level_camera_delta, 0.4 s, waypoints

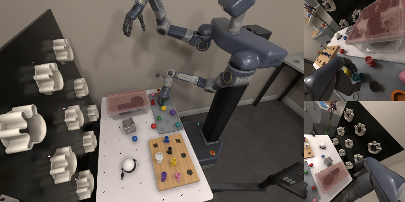R -101 311 898, 0 100 0, -75 0 -66, 96, tips 15 -12 123, 21 106 124, 4 106 125, -13 107 122, -28 104 102. L 55 833 832, 0 100 0, 50 0 86, 33, tips 16 -23 124, 23 -71 125, 6 -71 125, -10 -40 65, -21 -39 59. Base. Camera 881, -2 70 71, 100 3 0

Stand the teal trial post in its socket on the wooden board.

R500500500t500500500 L500500500500500500489t499495500i500505500m500507500r499500501l500500502 B500500500
